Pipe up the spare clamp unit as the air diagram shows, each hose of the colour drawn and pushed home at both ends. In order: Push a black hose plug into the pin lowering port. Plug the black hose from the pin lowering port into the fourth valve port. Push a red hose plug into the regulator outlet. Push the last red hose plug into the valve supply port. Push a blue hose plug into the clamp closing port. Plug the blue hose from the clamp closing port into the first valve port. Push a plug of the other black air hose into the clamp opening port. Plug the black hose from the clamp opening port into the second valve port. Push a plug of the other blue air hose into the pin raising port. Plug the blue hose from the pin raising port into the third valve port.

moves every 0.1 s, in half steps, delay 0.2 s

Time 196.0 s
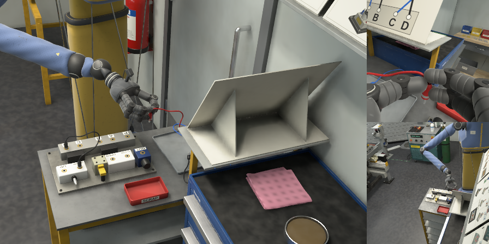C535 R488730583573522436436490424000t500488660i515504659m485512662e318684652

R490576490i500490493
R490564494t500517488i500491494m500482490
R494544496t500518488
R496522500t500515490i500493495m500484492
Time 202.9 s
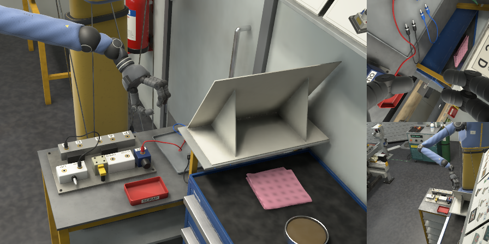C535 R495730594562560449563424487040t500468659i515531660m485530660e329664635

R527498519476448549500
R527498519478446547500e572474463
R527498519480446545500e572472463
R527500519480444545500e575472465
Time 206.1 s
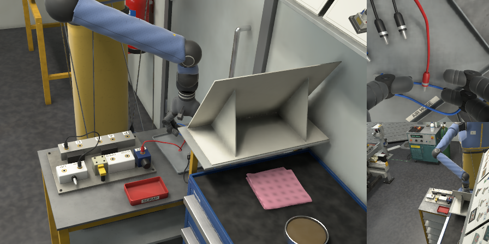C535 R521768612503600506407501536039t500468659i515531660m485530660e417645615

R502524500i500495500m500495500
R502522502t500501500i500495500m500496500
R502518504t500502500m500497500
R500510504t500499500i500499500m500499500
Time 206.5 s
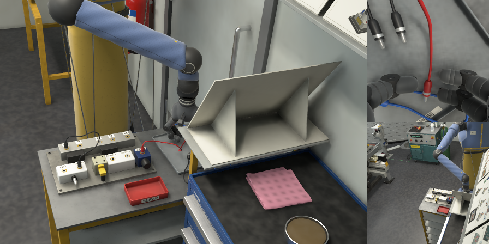C535 R521775611503600506406500535026t500475659i515524660m485524660e419648616

Rt500503498i500496499m500496499
Rt500504500i500496500m500495500
Ri500495500
Rt500504501i500496501m500496501
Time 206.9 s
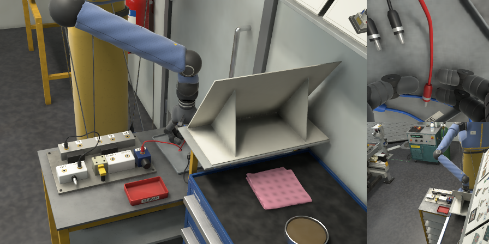C535 R521777611503600506406501535021t500477658i515520660m485521660e419650616

Rt500504500i500496500m500495500
Rt500504500i500495500m500495500
Rt500504500i500495500m500495500
Rt500504500i500495500m500495500
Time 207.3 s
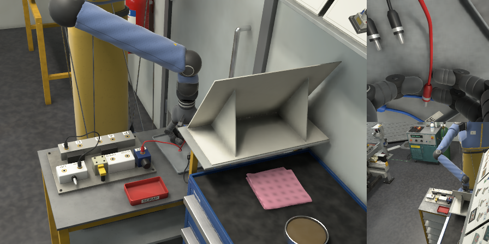C535 R521777611503600506406501535011t500482659i515515660m485515660e419650616

Rt500504500i500495500m500499500
Rt500499500i500495500m500501500
Ri500495500
Ri500495499
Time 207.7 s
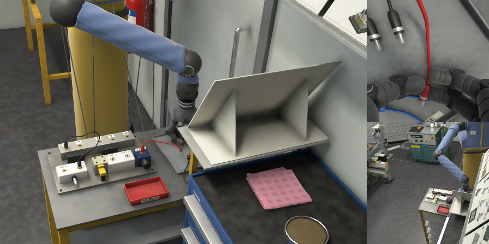C535 R521777611503600506406501535004t500485659i515510660m485512661e419650616

Ri500495500
Rt500504498i500498499m500498499
Rt500505498m500497499
Ri500499498
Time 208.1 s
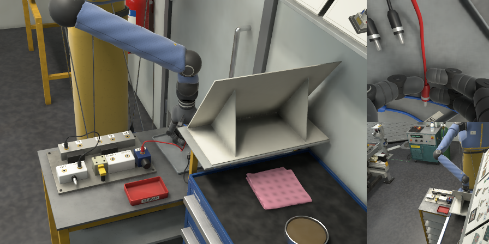C535 R521777611503600506406501535004t500483659i515506660m485513660e419650616

Rm500497499
Ri500498499m500496498
Rt500504498
Ri500497499
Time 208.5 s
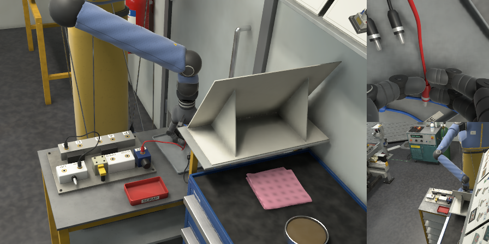C535 R521777611503600506406501535001t500485658i515506659m485513660e419650616

Rt500505498m500495498
Rt500505497i500496498
Rt500506497
R500496502m500494497
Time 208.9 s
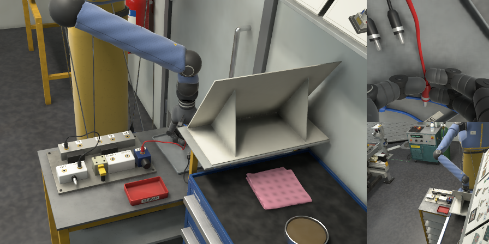C535 R521777611503600506406501535001t500485658i515506660m485512660e419650616

R500484502
R500468502
R500458502
R500458502
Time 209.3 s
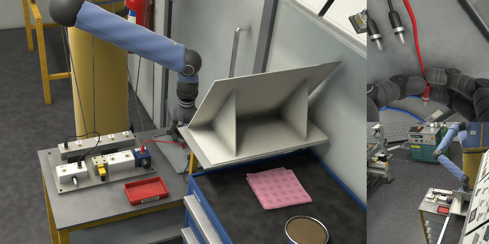C535 R521775611503600506406501535000t500486658i515505659m485512660e419649616

R500472500
hold
hold
hold
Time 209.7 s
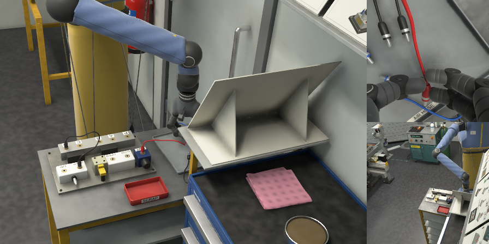C535 R521769611503600506406501535000t500486658i515505659m485512660e417645615

hold
hold
hold
hold
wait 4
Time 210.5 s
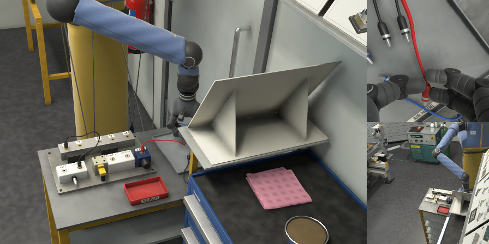C535 R521769610503600506406501535000t500486658i515505659m485512660e418645615

hold
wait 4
R498482502
R496464502500502500500t500507496i500495497m500493496
R494442502498514498500t500508496m500492496e478470491
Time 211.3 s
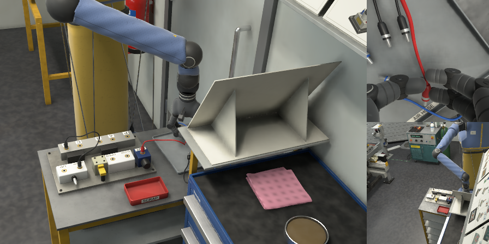C535 R521769610503600506406501535000t500486658i515505659m485512660e418645615

R490428502496528494500
R490426502494546490500t500509495i500495497
R490436500493560488500t500510494i500493496m500490495
R490450502495568486500t500512493i500492495m500488494
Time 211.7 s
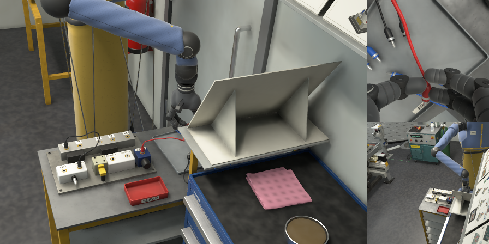C535 R520759610506600504411504545000t500486658i515504659m485512660e412640613

R492462502497572484500t500513492i500491495m500487494
R492468504499572480500t500515491i500490494m500486493
R492470504501572478500t500517489i500489493m500484492
R488470503501572476500i500488493e438512503
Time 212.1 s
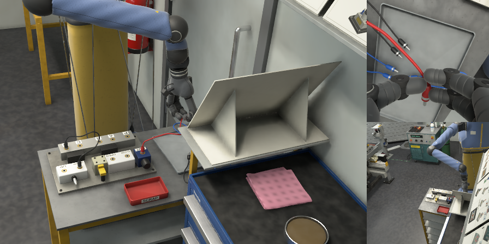C535 R518748610516599494442514581000t500487658i515503659m485512660e399640612

R486472503503570476500
R486472503507570472500
R484474503509568472500i500488492
R482474501511568470500
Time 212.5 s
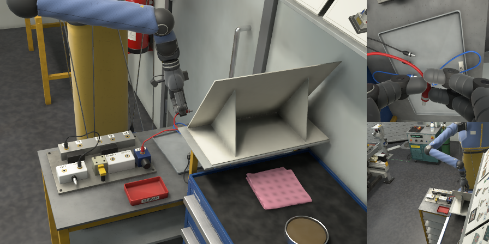C535 R516742610527595484493519598000t500487659i515503659m485511660e387642612

R482476501511566468500
R478480501513564465500e427522515
R478480501514564463500e425520517
R476482501516562461500e421524521
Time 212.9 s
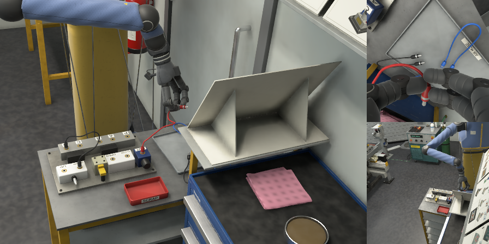C535 R512737609537589474545507589000t500487659i515503659m485511660e374647614

R474484501518560459500e419526526
R472486499520560457500
R474488499520558455500
R472492499522554455500
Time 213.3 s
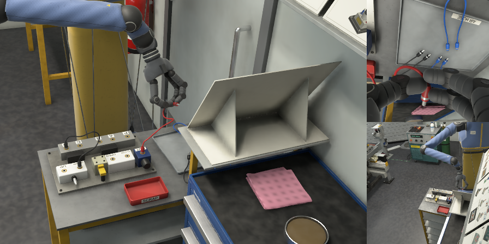C535 R507734609547581465578481559000t500487659i515503659m485511660e359651618

R472492499524552453500
R470494499526552451500
R470496501526550449500e418520542
R472496499526546447500e424518543
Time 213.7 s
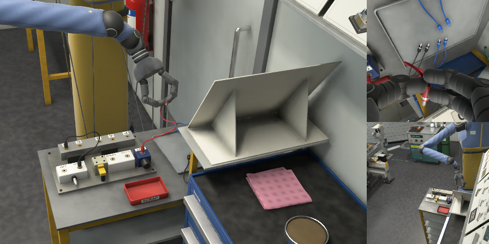C535 R502732608554573457584452524000t500487659i515503659m485511660e344657625

R470498497528544447500e428518543
R470500499530542445500
R472500499532540443500
R470502497532538443500
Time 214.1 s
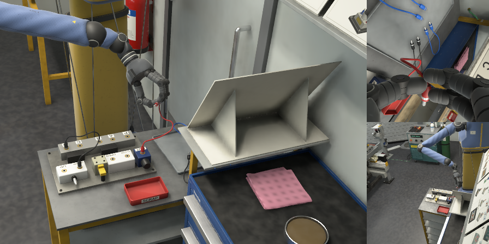C535 R496731607562559449558421479000t500487659i515503660m485511660e330661633

R472502497532536443500
R472502499531534441500e467526533
R472504499533530438500
R470506497533528438500
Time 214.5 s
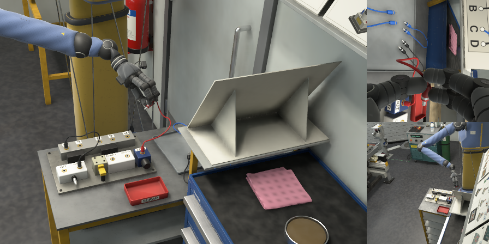C535 R489731606568546443513416448000t500487659i515503660m485511660e320667641

R470508497533526438500
R472510499535524438500
R470514497535520436500e489534528
R464522496535518438500e489532528
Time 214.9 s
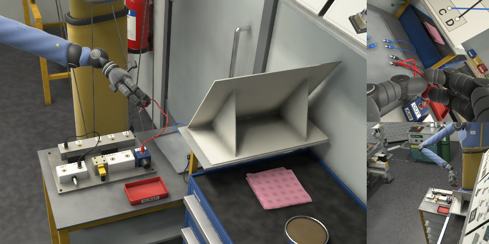C535 R483732605573530438467437430000t500487659i515503660m485511660e315672648

R460532496533514440500e491534530
R460548498526510451500e495538528
R462564498519508465500e499538526
R468570499509504482500e505536522
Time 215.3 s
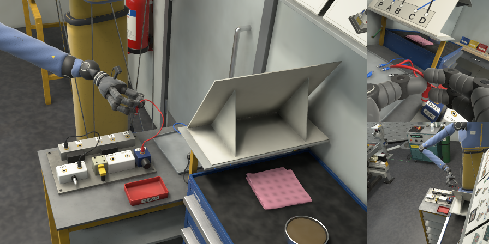C535 R475737603574515435438480424000t500487659i515503660m485511660e312679654

R478564499502502492500e507530516
R488546501
R494528502t500516490i500489492m500485493
R498510502t500513492i500491494m500487494
